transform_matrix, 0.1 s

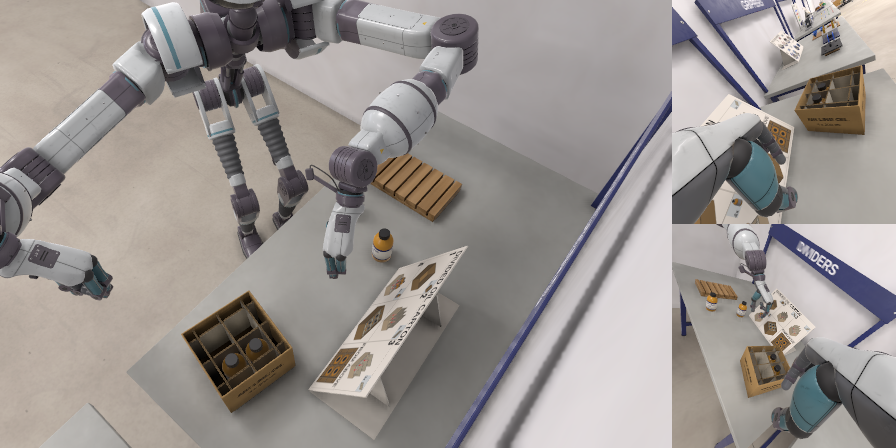R 710 -551 355, 0 0 -100, 56 83 0, 18, tips 22 31 153, 23 85 155, 9 54 92. L 781 -45 179, 1 0 -100, -83 56 -1, 24, tips 21 -27 153, 22 -89 155, 9 -54 93. Base. Camera 1317 -330 1213, -51 27 -82, 46 89 1
right matrix: -0.829 0.559 -0.005 0.710 0.559 0.829 -0.002 -0.551 0.003 -0.004 -1.000 0.355; gripper: 0.018; thumb: 0.022 0.031 0.153; index: 0.023 0.085 0.155; middle: 0.009 0.054 0.092
left matrix: -0.563 -0.826 0.013 0.781 -0.826 0.563 -0.003 -0.045 -0.004 -0.012 -1.000 0.179; gripper: 0.024; thumb: 0.021 -0.027 0.153; index: 0.022 -0.089 0.155; middle: 0.009 -0.054 0.093
base: 0.000 0.000 0.000

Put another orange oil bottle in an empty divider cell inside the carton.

right matrix: -0.829 0.559 -0.005 0.710 0.559 0.829 -0.003 -0.551 0.003 -0.006 -1.000 0.355; gripper: 0.017; thumb: 0.022 0.032 0.153
left matrix: -0.564 -0.826 0.003 0.763 -0.826 0.564 0.001 0.009 -0.002 -0.002 -1.000 0.176; thumb: 0.022 -0.026 0.153; middle: 0.009 -0.054 0.092
